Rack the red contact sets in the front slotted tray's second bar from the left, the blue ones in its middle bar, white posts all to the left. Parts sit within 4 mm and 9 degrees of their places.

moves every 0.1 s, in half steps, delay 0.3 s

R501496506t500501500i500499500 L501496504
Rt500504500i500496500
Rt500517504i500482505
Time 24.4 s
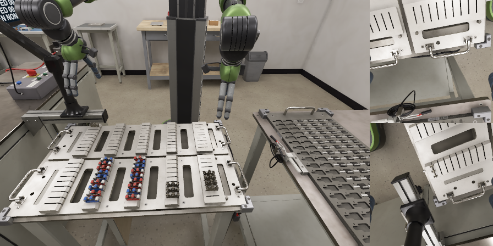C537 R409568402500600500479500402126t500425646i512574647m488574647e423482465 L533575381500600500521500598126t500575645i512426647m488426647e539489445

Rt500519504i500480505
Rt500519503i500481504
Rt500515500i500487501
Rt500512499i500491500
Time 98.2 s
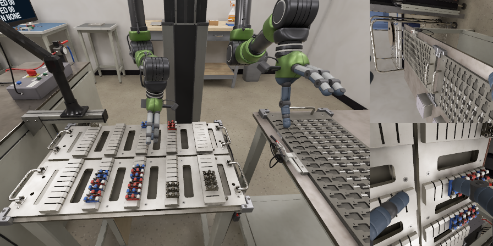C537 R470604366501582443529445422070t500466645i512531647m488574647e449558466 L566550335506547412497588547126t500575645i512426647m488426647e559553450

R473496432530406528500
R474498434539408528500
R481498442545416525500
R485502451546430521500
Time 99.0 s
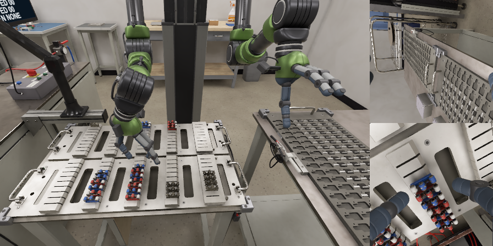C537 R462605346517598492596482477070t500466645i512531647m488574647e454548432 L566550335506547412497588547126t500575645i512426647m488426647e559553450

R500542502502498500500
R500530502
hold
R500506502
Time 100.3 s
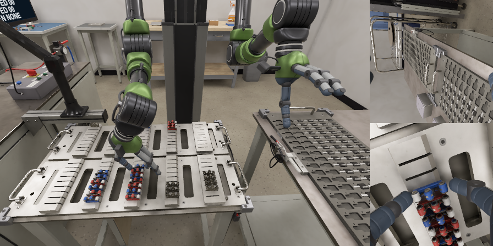C537 R461615344514599501598486483062t500472645i512528648m488574647e455544425 L566550335506547412497588547126t500575645i512426647m488426647e559553450

hold
hold
Rt500501500i500496501
Ri500496500
Rt500502500i500496500
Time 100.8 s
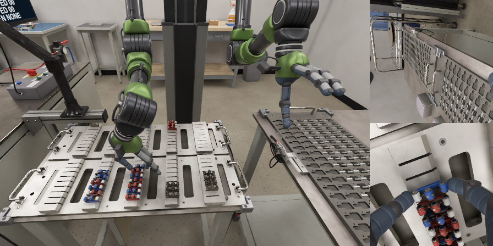C537 R461615344514599501598486483060t500472646i512525649m488574647e455544425 L566550335506547412497588547126t500575645i512426647m488426647e559553450

hold
Rt500503500
R500496502
R500490502
R500478502
R500460502
R500444502498502500500
R500438508491508496500
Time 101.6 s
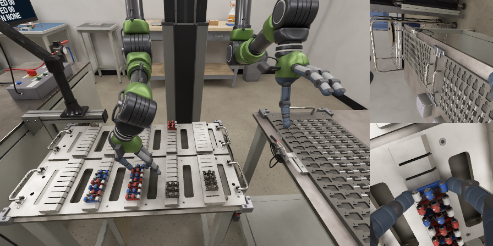C537 R461614344514599501598486483059t500473646i512525650m488574647e455544425 L566550335506547412497588547126t500575645i512426647m488426647e559553450

R498442518481520493500
R494460535466540486500
R490476549456560479500
R489490563453580472500
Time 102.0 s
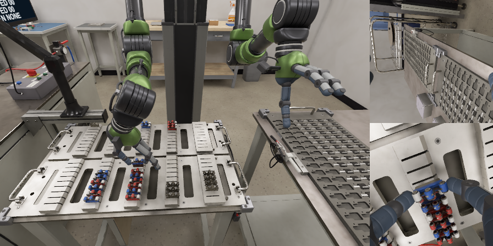C537 R462605345515599497597484481059t500473646i512525650m488574647e455547430 L566550335506547412497588547126t500575645i512426647m488426647e559553450

R491496572458594470500
R493500574467602467500
R495502575475604467500
R495502573485604468500
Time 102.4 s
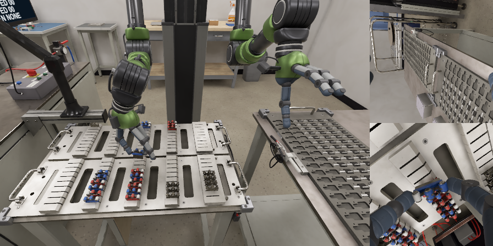C537 R460601352520592466581465453059t500473646i512525650m488574647e450556451 L566550335506547412497588547126t500575645i512426647m488426647e559553450

R496502571491602469500
R496502571497600470500
R498500569501600471500
R498500569504602472500
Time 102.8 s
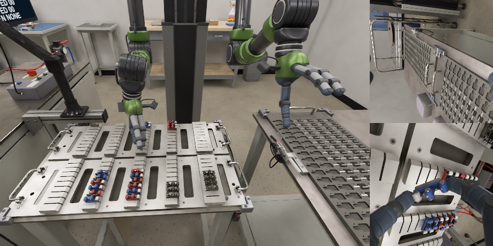C537 R459601364508582444533445423059t500473646i512525650m488574647e448559468 L566550335506547412497588547126t500575645i512426647m488426647e559553450

R498500567509604471500
R498500567513606470500
R499498566516606469500
R499498564518610467500
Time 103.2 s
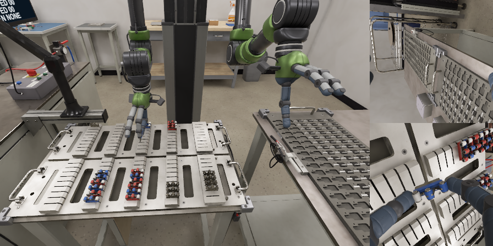C537 R459602376487583445475444421059t500473646i512525650m488574647e446559477 L566550335506547412497588547126t500575645i512426647m488426647e559553450

R500498562518610465500
R499500557521606464500
R499502549520598466500
R499508541519584470500
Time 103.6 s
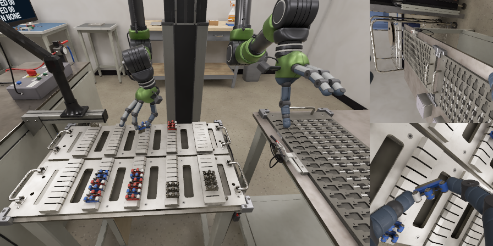C537 R458602387474591466422460451059t500473646i512525650m488574647e445559482 L566550335506547412497588547126t500575645i512426647m488426647e559553450

R499516531516570475500
R499526522513550480500
R498532516509532488500
R500528510504516493500
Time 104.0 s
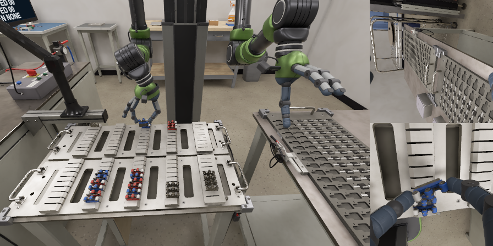C537 R459603396481598491402481499059t500473646i512525650m488574647e446558486 L566550335506547412497588547126t500575645i512426647m488426647e559553450

R501520504
R500510502500502500500
hold
hold
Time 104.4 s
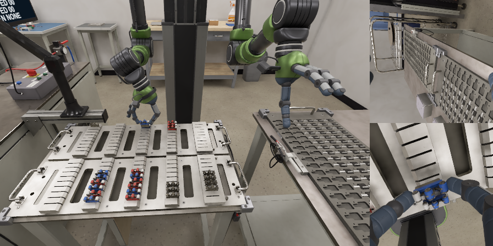C537 R459608398488599499402488517059t500473646i512525650m488574647e446558488 L566550335506547412497588547126t500575645i512426647m488426647e559553450

hold
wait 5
R502508500
R502516500500502498500
R502516500
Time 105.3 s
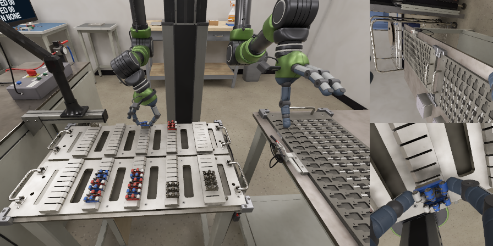C537 R459609398487599500402488518059t500473646i512525650m488574647e446558488 L566550335506547412497588547126t500575645i512426647m488426647e559553450

hold
R500502502
hold
hold
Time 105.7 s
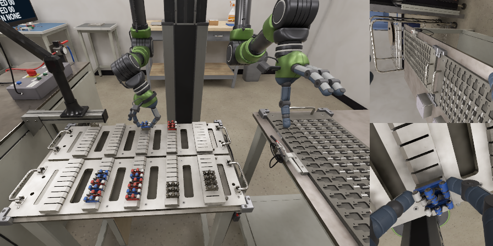C537 R459611398488599500402488519059t500473646i512525650m488574647e446558488 L566550335506547412497588547126t500575645i512426647m488426647e559553450

hold
hold
R500498502
R500498502498500500500
hold
R500498502
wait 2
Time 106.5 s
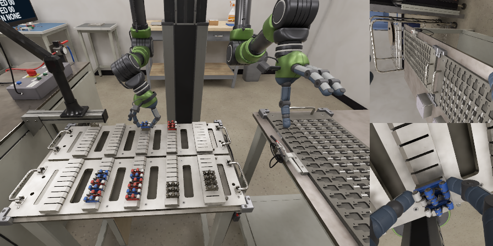C537 R459611398488599499402489519059t500473646i512525650m488574647e446558488 L566550335506547412497588547126t500575645i512426647m488426647e559553450

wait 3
R500502502
R500506502
R500506502
hold
hold
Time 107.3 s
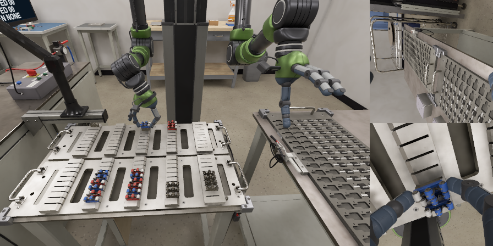C537 R459611398488599499402489519059t500473646i512525650m488574647e446558488 L566550335506547412497588547126t500575645i512426647m488426647e559553450

hold
R500504502
R500510502500500502500
R500514502
R500514502499500504500
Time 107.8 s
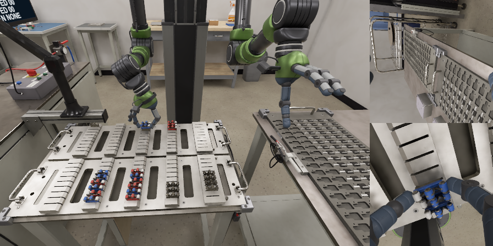C537 R459612398488599499402489519059t500473646i512525650m488574647e446558489 L566550335506547412497588547126t500575645i512426647m488426647e559553450

R500510500
R500508502
hold
hold
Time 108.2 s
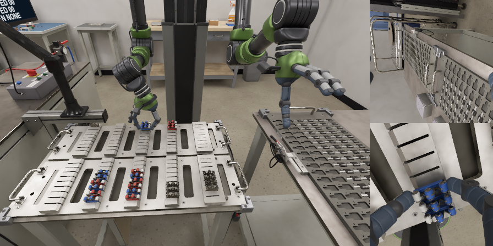C537 R459615398487599499403487519059t500473646i512525650m488574647e446558489 L566550335506547412497588547126t500575645i512426647m488426647e559553450

hold
Rt500493500i500505500
Ri500506500
Rt500493500i500506500
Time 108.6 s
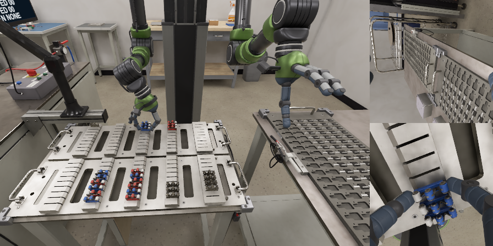C537 R459615398486599499403487519059t500473646i512525650m488574647e446558489 L566550335506547412497588547126t500575645i512426647m488426647e559553450

Rt500495500i500503499
Rt500498500i500503499
Rt500500499i500503499
Ri500503499
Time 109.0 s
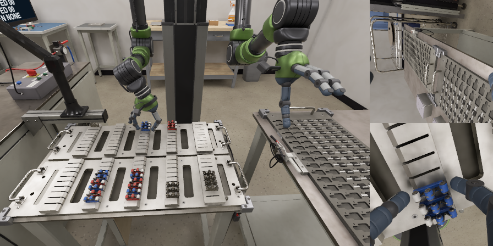C537 R459615398486599499403487519070t500465646i512531650m488574647e446558489 L566550335506547412497588547126t500575645i512426647m488426647e559553450

Rt500501500
Ri500501499
Ri500500499
Ri500499499
Ri500498499
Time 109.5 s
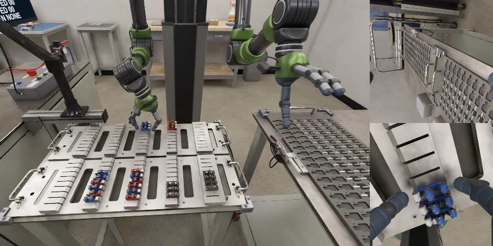C537 R459615398486599499403487519070t500466646i512532647m488574647e446558489 L566550335506547412497588547126t500575645i512426647m488426647e559553450

Ri500498499
hold
R500492502
R500484502
R500472502
R500462500
R500456490
R502460476
